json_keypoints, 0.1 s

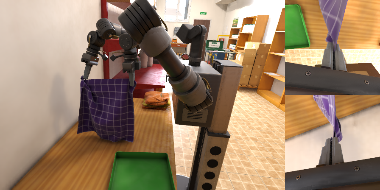R 632 58 1159, 25 24 -94, 2 97 26, 2. L 362 112 1158, -7 -12 -99, -15 -98 13, 2. Base. Camera 224 930 1414, 10 -93 -36, -99 -12 4
{"right": {"points": [602.7, 28.8, 1271.4, 632.0, 47.5, 1156.0, 632.5, 68.9, 1161.7]}, "left": {"points": [370.7, 126.2, 1277.2, 360.6, 101.5, 1159.7, 364.0, 122.9, 1156.9]}, "base": [0.0, 0.0, 0.000]}

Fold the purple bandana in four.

{"right": {"points": [598.7, 16.7, 1258.1, 626.1, 31.1, 1141.7, 626.8, 50.6, 1146.0]}, "left": {"points": [363.6, 110.9, 1261.6, 353.6, 82.5, 1144.8, 356.9, 104.8, 1141.4]}, "base": [0.0, 0.0, -0.001]}
